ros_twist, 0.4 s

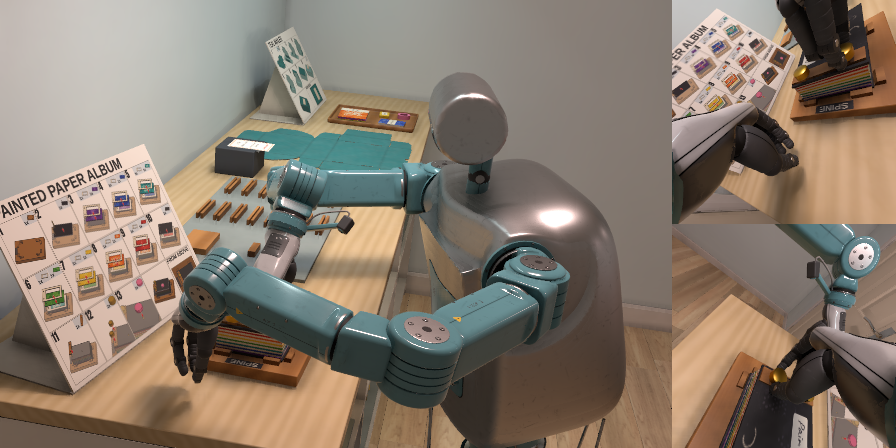R 492 115 89, 0 0 -100, 56 83 0, 10, tips 12 29 125, 17 63 125, 7 45 70. L 614 197 48, 0 0 -100, -36 93 -1, 10, tips 15 -34 125, 21 -59 125, 4 -59 125. Base. Camera 641 1315 717, -18 -92 -35, -98 16 9

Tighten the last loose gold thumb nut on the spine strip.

right_twist: {linear: {x: 0.000, y: 0.000, z: 0.000}, angular: {x: 0.00, y: 0.00, z: 0.00}}
right_gripper: {position: 0.015}
right_thumb: {thumb_x: -0.016, thumb_y: -0.045, thumb_z: 0.008}
right_index: {index_x: 0.001, index_y: 0.044, index_z: 0.008}
right_middle: {middle_x: 0.000, middle_y: 0.000, middle_z: 0.000}
left_twist: {linear: {x: 0.000, y: 0.000, z: 0.000}, angular: {x: 0.00, y: 0.00, z: 0.00}}
left_gripper: {position: 0.010}
left_thumb: {thumb_x: 0.000, thumb_y: 0.000, thumb_z: 0.000}
left_index: {index_x: 0.000, index_y: 0.000, index_z: 0.000}
left_middle: {middle_x: 0.000, middle_y: 0.000, middle_z: 0.000}
cmd_vel: {linear: {x: 0.000, y: 0.000}, angular: {z: 0.000}}
